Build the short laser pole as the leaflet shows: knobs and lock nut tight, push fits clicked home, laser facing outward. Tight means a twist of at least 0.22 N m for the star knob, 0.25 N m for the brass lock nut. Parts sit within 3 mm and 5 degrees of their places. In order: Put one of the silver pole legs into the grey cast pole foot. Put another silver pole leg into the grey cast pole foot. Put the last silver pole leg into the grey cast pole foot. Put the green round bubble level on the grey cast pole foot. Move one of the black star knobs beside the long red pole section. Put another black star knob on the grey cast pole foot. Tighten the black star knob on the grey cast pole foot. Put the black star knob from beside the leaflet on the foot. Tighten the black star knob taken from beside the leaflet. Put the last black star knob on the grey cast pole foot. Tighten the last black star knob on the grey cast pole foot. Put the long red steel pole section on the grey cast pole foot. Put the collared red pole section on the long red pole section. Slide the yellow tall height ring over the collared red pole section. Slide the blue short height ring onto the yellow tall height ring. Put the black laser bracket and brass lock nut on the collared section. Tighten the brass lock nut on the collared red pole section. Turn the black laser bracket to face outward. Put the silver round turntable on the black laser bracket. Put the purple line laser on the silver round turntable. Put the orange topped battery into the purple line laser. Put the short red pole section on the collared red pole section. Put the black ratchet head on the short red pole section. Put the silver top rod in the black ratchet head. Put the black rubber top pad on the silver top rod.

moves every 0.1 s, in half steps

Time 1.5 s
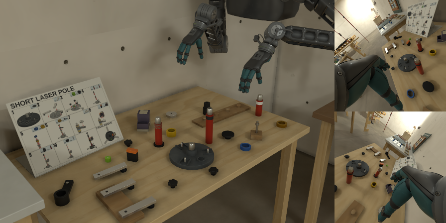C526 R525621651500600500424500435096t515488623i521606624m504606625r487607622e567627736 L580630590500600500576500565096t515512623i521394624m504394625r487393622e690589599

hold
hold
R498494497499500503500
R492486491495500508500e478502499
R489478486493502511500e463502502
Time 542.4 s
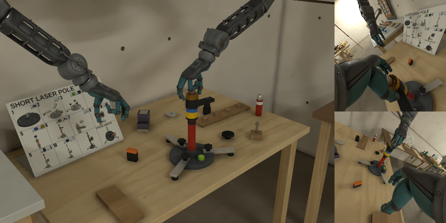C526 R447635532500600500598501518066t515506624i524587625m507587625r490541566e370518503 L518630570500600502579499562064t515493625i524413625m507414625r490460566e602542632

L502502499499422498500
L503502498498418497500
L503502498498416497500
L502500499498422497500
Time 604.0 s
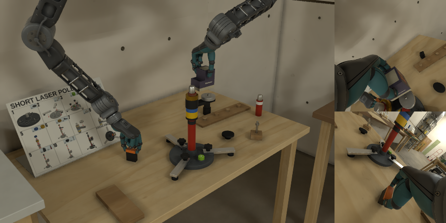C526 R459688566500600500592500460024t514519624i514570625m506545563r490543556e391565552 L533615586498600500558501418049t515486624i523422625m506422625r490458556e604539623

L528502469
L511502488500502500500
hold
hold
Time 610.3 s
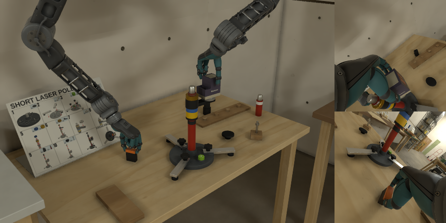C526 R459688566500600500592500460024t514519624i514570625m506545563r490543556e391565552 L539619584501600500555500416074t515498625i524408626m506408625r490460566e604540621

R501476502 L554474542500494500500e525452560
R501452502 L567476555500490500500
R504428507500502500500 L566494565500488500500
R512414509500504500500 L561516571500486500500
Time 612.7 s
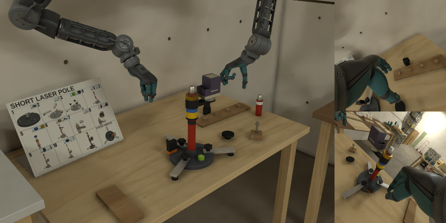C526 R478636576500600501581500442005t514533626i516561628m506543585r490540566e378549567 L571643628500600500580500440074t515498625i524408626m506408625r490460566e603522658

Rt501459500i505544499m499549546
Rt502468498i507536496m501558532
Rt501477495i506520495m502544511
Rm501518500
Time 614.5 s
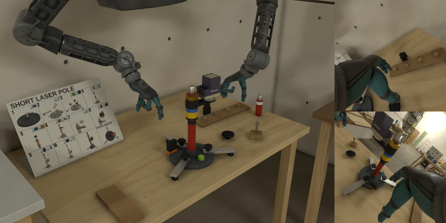C526 R478653576500600500581500442096t515488623i524601626m506606625r490540566e378564567 L571660628500600500580500440074t515498625i524408626m506408625r490460566e603538657

R498540501e500540500 L500540500e500540500
R500542500e500540500 L500540500e500540500
R500538500e500540500 L500538500e500538500
R500538500e499540498 L500538500e501538502
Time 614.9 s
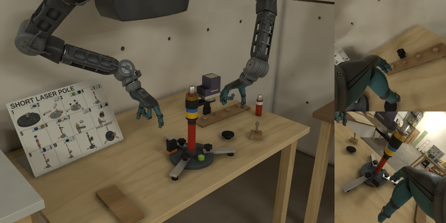C526 R478661576500600500581500442096t515488623i524601626m506606625r490540566e378573567 L571668628500600500580500440074t515498625i524408626m506408625r490460566e603547657

R500534500e497538499 L500534500e500536504
R500522500e496530500 L500522500e500526507
hold
hold
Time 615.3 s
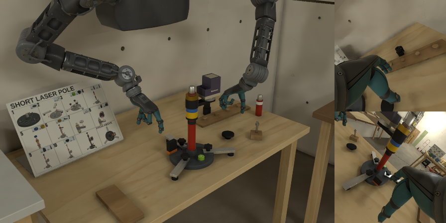C526 R478666576500600501581500441096t515488623i524601626m506606625r490540566e378579567 L571673628500600500580500440074t515498625i524408626m506408625r490460566e603552658

hold
hold
hold
R505506497506502494500t500508501i500495500m500492500
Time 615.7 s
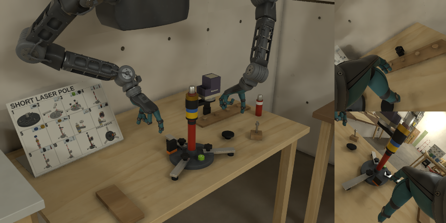C526 R478666576500600501581500441096t515488623i524601626m506606625r490540566e378579567 L571673628500600500580500440074t515498625i524408626m506408625r490460566e603552658

R512510493511506488500t500511501i500491500m500488500
R518514484516510483500t500515501m500488500
R524518482520512478500t500513500i500496498m500488500
R527520483521512477500t500512500i500494499m500488500
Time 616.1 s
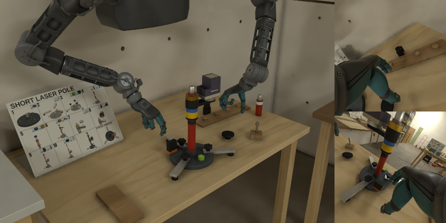C526 R483670574515598513576497435070t515506624i523591626m506590625r490540566e378581563 L571673628500600500580500440074t515498625i524408626m506408625r490460566e603552658

R526522481523512476500t500513500i500490500m500488500
R525520484524512478500t500511500i500489500m500488500
R524520482524512478500t500503500i500489500m500495500
R527520483524512478500t500502500i500496500m500496500
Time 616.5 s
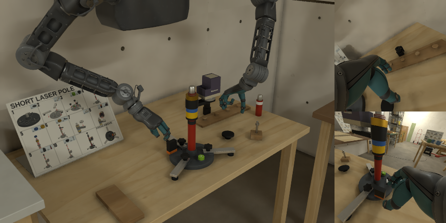C526 R489674570532590528570497428047t515516624i523578626m506578625r490540566e380583561 L571673628500600500580500440074t515498625i524408626m506408625r490460566e603552658

R525520484522510479500t500499500m500499500
R519516486518508484500t500506499i500498499m500496499r500500499
R513510490514506489500t500502500i500498500m500499500r500500501e508508502
Rt500506499i500495499m500496499r500500499e503506498
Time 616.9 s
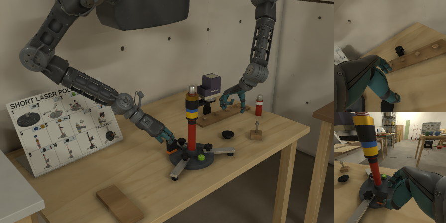C526 R494676568544582537565500424041t515519624i523576625m506575625r490540566e383586563 L571673628500600500580500440074t515498625i524408626m506408625r490460566e603552658

Rt500499500i500499500m500501500r500500501
hold
hold
hold
hold
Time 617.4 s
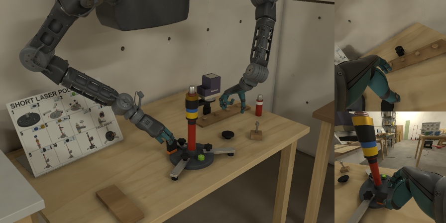C526 R494676568544582537565500424042t515518624i523575625m506576625r490540566e382586562 L571673628500600500580500440074t515498625i524408626m506408625r490460566e603552658

R505510504
R509518506
R512526509
R514532510
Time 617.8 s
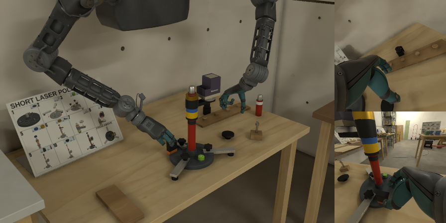C526 R495680569544582537565500424042t515518624i523575625m506576625r490540566e385588566 L571673628500600500580500440074t515498625i524408626m506408625r490460566e603552658

R515534512
R515532512502502499500
R511526510e528506530
R505518508e516508507
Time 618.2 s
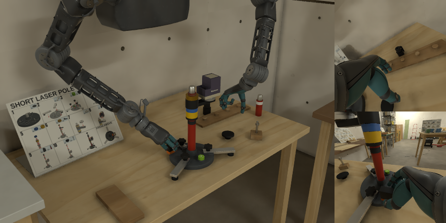C526 R498687572544581538565500424042t515518624i523575625m506576625r490540566e392589574 L571673628500600500580500440074t515498625i524408626m506408625r490460566e603552658

R502510499e507504500
Re504502502
R501500502
hold
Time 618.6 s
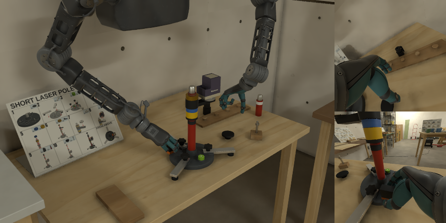C526 R498688572544582537565500424042t515518624i523575625m506576625r490540566e394590575 L571673628500600500580500440074t515498625i524408626m506408625r490460566e603552658

hold
hold
Rt500504500i500496500m500496500
hold
Rt500504500i500496500m500496500
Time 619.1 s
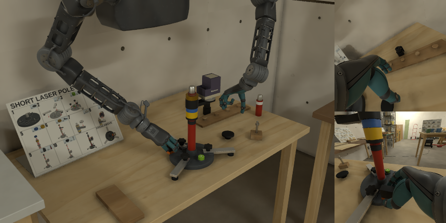C526 R499688572544582537565500424036t515521624i523572625m506573625r490540566e394590575 L571673628500600500580500440074t515498625i524408626m506408625r490460566e603552658

Rt500503500i500496500m500496500
Rt500503500i500496500m500496500
Rt500503500i500496500m500496500
Rt500503500i500496500m500496500
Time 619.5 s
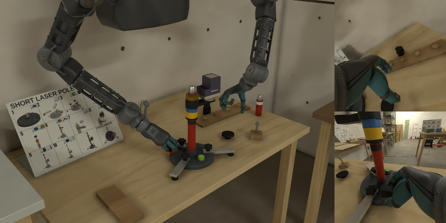C526 R499688572544582537565500424028t515524624i523567625m506568625r490540566e394590575 L571673628500600500580500440074t515498625i524408626m506408625r490460566e603552658

Rt500503500i500496500m500496500
Rt500503500i500496500m500496500
Rt500498500i500496500m500496500
Ri500496500m500496500
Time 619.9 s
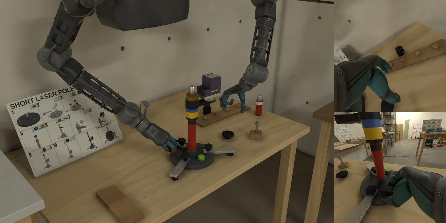C526 R499688572544582537565500424021t515527624i523562625m506563625r490540566e394590575 L571673628500600500580500440074t515498625i524408626m506408625r490460566e603552658

Ri500495500m500496500
Ri500495500m500496500
Ri500495500m500496500
Ri500495500m500496500
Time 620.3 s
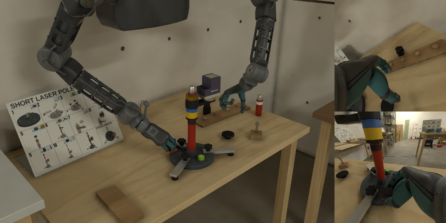C526 R499688572544582537565500424018t515524624i524557626m506558625r490540566e394590575 L571673628500600500580500440074t515498625i524408626m506408625r490460566e603552658

Rt500501500i500498500m501500500
Rt500508499i499498499m500499499r500500499
Rt501513498i499497498m500497498r500500497
Rt501516496i499494497m499494497
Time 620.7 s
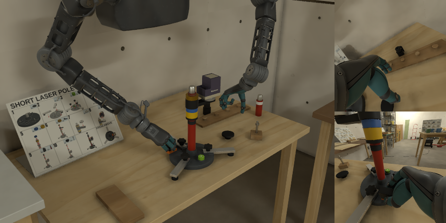C526 R499688572544582537565500424016t515526624i524556626m506558625r490540565e394590575 L571673628500600500580500440074t515498625i524408626m506408625r490460566e603552658

Rt501513497i499493497r500500497
Rt501514497i498491497m500492497r500500497
Rm500492497r500500497
Rr500500497
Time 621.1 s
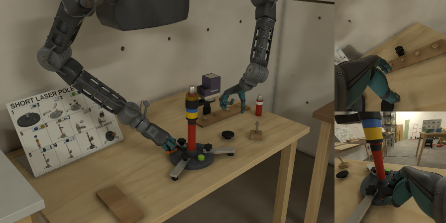C526 R499688572544582537565500424015t515527624i524555625m507557625r490540561e394590575 L571673628500600500580500440074t515498625i524408626m506408625r490460566e603552658

hold
Rt502515496r500501497
R497490499498500501500e492496495
R494470494496500505500e475490478
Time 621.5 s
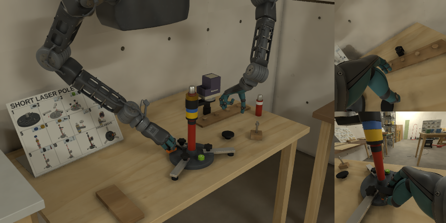C526 R498686572544582536565499424014t515527624i523555625m506557625r490541558e393590574 L571673628500600500580500440074t515498625i524408626m506408625r490460566e603552658

R486462492490498511500r500501498e463490464
R474470493482498516500e465488467
R469482496477498519500e476486484
R470494497476498522500r500501499e488488503
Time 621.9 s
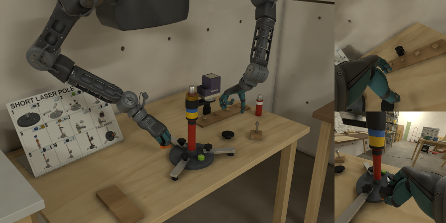C526 R492681570532591525566497425014t515527624i523555625m506557625r490542556e386587568 L571673628500600500580500440074t515498625i524408626m506408625r490460566e603552658

R472500494476498522500e496490512
R474502495476498522500e499490517
R472502496476496522500e501490521
R472504496476496522500
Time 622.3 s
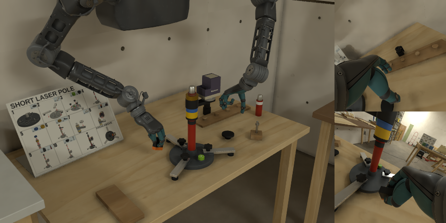C526 R485682568516598508568495427014t515527624i523555625m506557625r490543555e386585572 L571673628500600500580500440074t515498625i524408626m506408625r490460566e603552658

R472504494476498522500
R474504495476498522500
R474504495476498522500
R474506495476498522500
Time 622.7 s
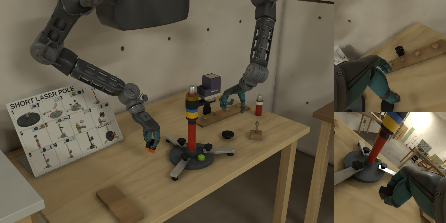C526 R479683566499599490570493429014t515527624i523555625m506557625r490543555e387584577 L571673628500600500580500440074t515498625i524408626m506408625r490460566e603552658

R471506495477496524500
R471506495477496524500
R472508496477498524500
R473508498477498524500e516508511
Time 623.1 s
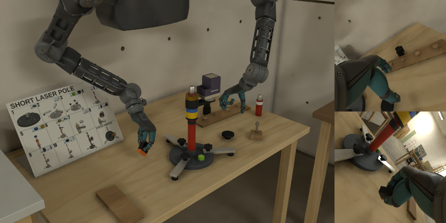C526 R472684565482595473573494432014t515527624i523555625m506557625r490543555e390584581 L571673628500600500580500440074t515498625i524408626m506408625r490460566e603552658

R472506496477498524500e514516496
R470506493477498524500e515516493
R472506494477498524500e517516497
R472506496477498524500e519518493
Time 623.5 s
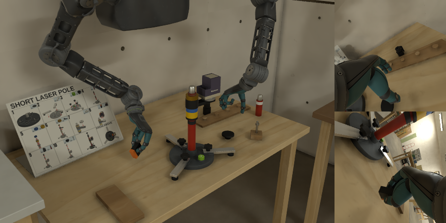C526 R465685563467584456575495434014t516527624i523555625m506557625r490543555e393587580 L571673628500600500580500440074t515498625i524408626m506408625r490460566e603552658

R472508496477498524500e520522487
R470508493478498525500e521524485
R470512493478500525500e524522490
R470516493478500525500
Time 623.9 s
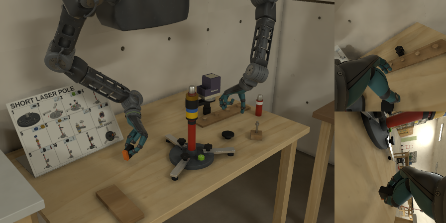C526 R457687561454568443577498436014t516527624i523555625m506557625r490543555e398592577 L571673628500600500580500440074t515498625i524408626m506408625r490460566e603552658

R474522495482498521500
R483530496488498515500
R491526496492500510500
R496512498
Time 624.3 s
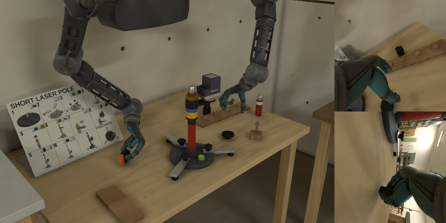C526 R454692560448557436577500437014t516527624i523555625m506557625r490543555e405595578 L571673628500600500580500440074t515498625i524408626m506408625r490460566e603552658

hold
hold
hold
hold
R501502502t500515496i499493497
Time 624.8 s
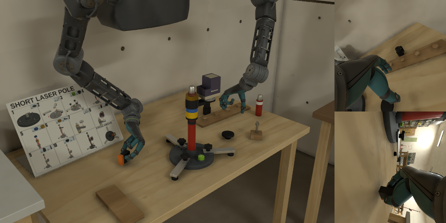C526 R454692560448557437577500436014t516527624i523555625m506557625r490543555e405595578 L571673628500600500580500440074t515498625i524408626m506408625r490460566e603552658

R501506502
R503508501
R502506499
R500504500
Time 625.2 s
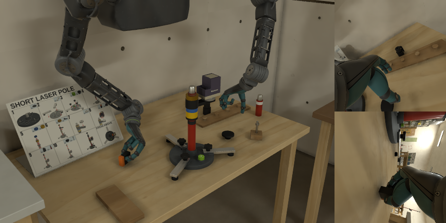C526 R454693560448557437577500436014t515527624i524555625m507557625r490543555e406596578 L571673628500600500580500440074t515498625i524408626m506408625r490460566e603552658

R498504501
R498504501
R500504500
R500504500
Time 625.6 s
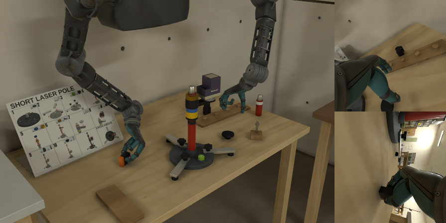C526 R454694560448557437577500436014t515527624i524555625m506557625r490543555e407596578 L571673628500600500580500440074t515498625i524408626m506408625r490460566e603552658

R500504500
hold
R500500500
hold
hold
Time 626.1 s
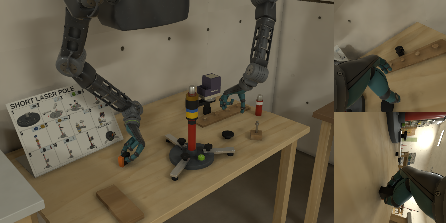C526 R454694560448557437577500436014t515527624i524555625m506557625r490543555e407596578 L571673628500600500580500440074t515498625i524408626m506408625r490460566e603552658

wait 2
Rt502515496i499493498
Rt501509498i499496499m500496498
Rt500501500i500499500m500499500
Rt500498500i500502500m500502500
Rt500496500i500504500m500504500
Rt500492500i501514500m500513500r500499502
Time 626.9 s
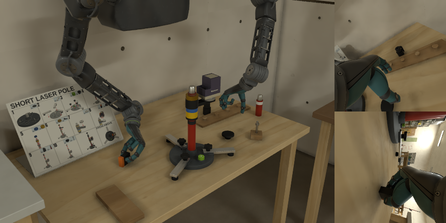C526 R454694560448557437577500436019t515524625i524557626m507559625r490543555e407596578 L571673628500600500580500440074t515498625i524408626m506408625r490460566e603552658

Rt500488500i500520500m500518500r500499505
Rt500494500i499515500r500499506
Rt500499500r500499505
Rt500502500r500499505
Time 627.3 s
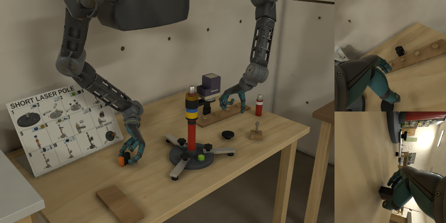C526 R454694560448557437577500436046t515515625i524576626m507576625r490541561e407596578 L571673628500600500580500440074t515498625i524408626m506408625r490460566e603552658

Rt500502500r500499504
hold
Rr500500502
Rr500500501
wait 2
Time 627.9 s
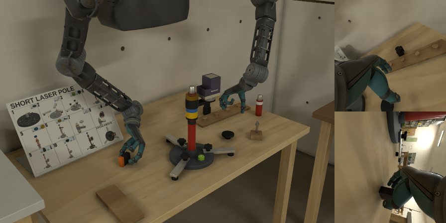C526 R454694560448557437577500436044t515517625i523576626m507577625r490540566e407596578 L571673628500600500580500440074t515498625i524408626m506408625r490460566e603552658

R500496500506500494500
R499492498514500489500
R496492498521498485500
R496490498525498480500
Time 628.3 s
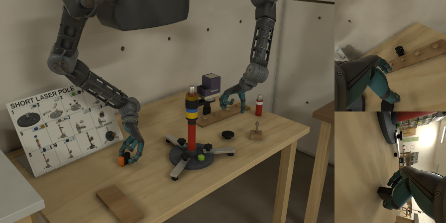C526 R454693560454569444578501437044t515517625i523576626m507577625r490540566e401594576 L571673628500600500580500440074t515498625i524408626m506408625r490460566e603552658

R497490499527498476500
R496490498527498476500
R497492495527500479500
R496494493527500479500
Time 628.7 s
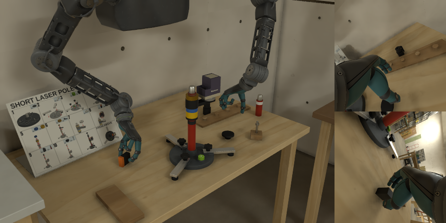C526 R454692560467586460578501437044t515517625i523576626m507577625r490540566e389589570 L571673628500600500580500440074t515498625i524408626m506408625r490460566e603552658

R495496492527498476500
R493496493528498478500
R493496493527500479500
R496498493527500479500
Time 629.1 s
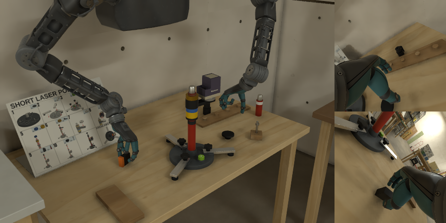C526 R453691559483596479578500438044t515517625i523576626m507577625r490540566e380584560 L571673628500600500580500440074t515498625i524408626m506408625r490460566e603552658

R495500492528500478500
R492498491528500478500
R492498491528498478500
R493500493527498476500
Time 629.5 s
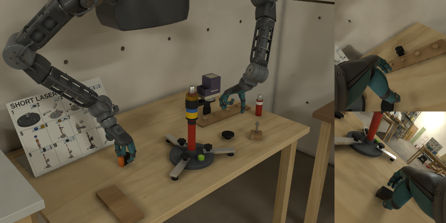C526 R452691558500600501579500439044t515517625i523576626m507577625r490540566e374579549 L571673628500600500580500440074t515498625i524408626m506408625r490460566e603552658

R495500492526500477500
R494502494527500479500
R496504493528498478500
R496508493528498478500
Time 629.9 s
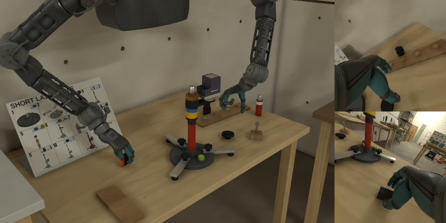C526 R452692558517596521580500440044t515517625i523576626m507577625r490540566e371576540 L571673628500600500580500440074t515498625i524408626m506408625r490460566e603552658

R496508493528498478500
R497508495528500480500
R497506495523500484500
R498504497517500489500
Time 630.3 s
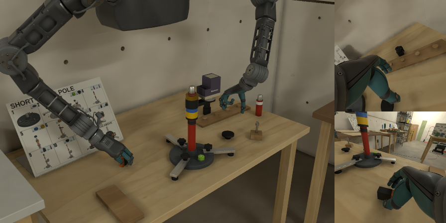C526 R452693557529588538580499440044t515517625i523576626m507577625r490540566e374577529 L571673628500600500580500440074t515498625i524408626m506408625r490460566e603552658

R500502500510500494500
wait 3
R500500500
hold
hold
Rt500506500i500494500m500495500
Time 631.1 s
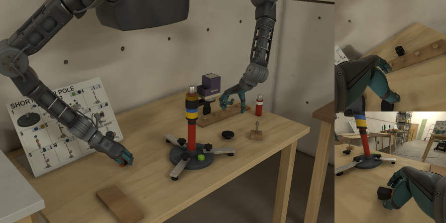C526 R452693557530586540580500440044t515517625i523576626m507577625r490540566e375578525 L571673628500600500580500440074t515498625i524408626m506408625r490460566e603552658

hold
Rt500505500i500494500m500495500
Rt500505500i500494500m500495500
Rt500504500i500494500m500495500
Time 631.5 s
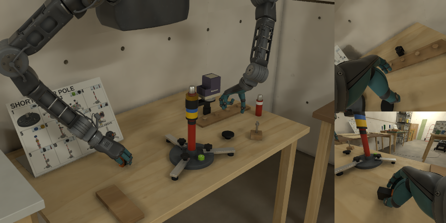C526 R452693557530586540580500440031t515524625i523569626m507570625r490540566e375578525 L571673628500600500580500440074t515498625i524408626m506408625r490460566e603552658

Rt500505500i500494500m500495500
Rt500505500i500494500m500495500
Rt500505500i500494500m500495500
Rt500505500i500494500m500495500
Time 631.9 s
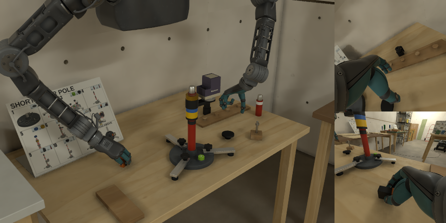C526 R452693557530586540580500440018t515529625i524561626m507564625r490540566e375578525 L571673628500600500580500440074t515498625i524408626m506408625r490460566e603552658

Rt500501499i500497499m500495500
Ri500499499m500495500
Rt500507498i500496498m500499499
Rt501514497i499494498m499498498r500500498
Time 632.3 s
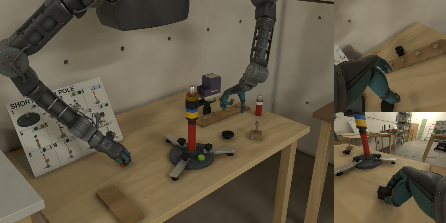C526 R452693557530586540580500440016t515528624i524559625m507560626r490540566e375578525 L571673628500600500580500440074t515498625i524408626m506408625r490460566e603552658

Rt501519495i499492498m499496497r500500497
Ri498491497m499494497r500500497
R500488500499500503500t502515495i498490497m500493497r500500497
R503468501497500507500t502515496r500500497
